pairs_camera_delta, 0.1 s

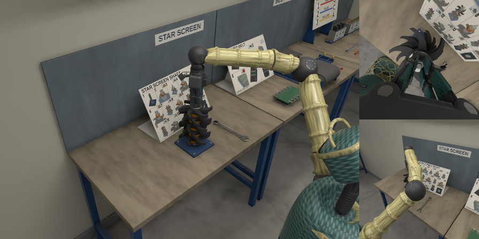R 78 -89 1437, -1 80 60, 34 -56 76, 14. Base. Camera 1062, 0 -80 -60

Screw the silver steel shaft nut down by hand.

position x=-1 y=+1 z=+0 rotation rx=-0.2 ry=+20.5 rz=+15.3 grip=-14 | base forward=+0 left=+0 turn_left=+0.0
